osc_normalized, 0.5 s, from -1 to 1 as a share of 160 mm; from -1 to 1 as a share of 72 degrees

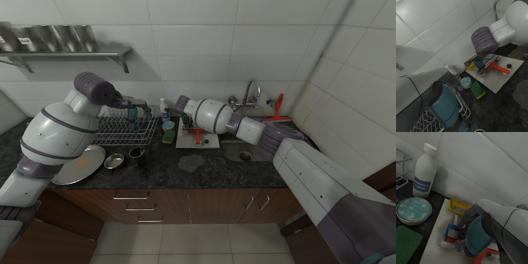R 884 66 72, 0 -1 -100, 97 -23 0, 30, tips 22 33 153, 34 83 154, 9 83 155. L 688 273 244, 0 0 -100, -97 26 0, 86, tips 21 -5 153, 30 -111 155, 6 -112 154. Base. Head 0 42. Camera 180 1 644, 74 0 -67, 0 -100 0

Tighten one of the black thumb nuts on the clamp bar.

[0.002, -0.002, 0.006, 0.003, 0.001, 0.596, 0.50, 0.000, 0.000, 0.000, 0.000, 0.000, 0.000, 0.000, 0.000, 0.000, 0.000, 0.000, 0.000, 0.000, 0.000, 0.000, -0.45, 0.000, 0.000, 0.000, 0.000, 0.000, 0.000, 0.000, 0.000, 0.000, 0.000, 0.000, 0.000, 0.000, 0.000]
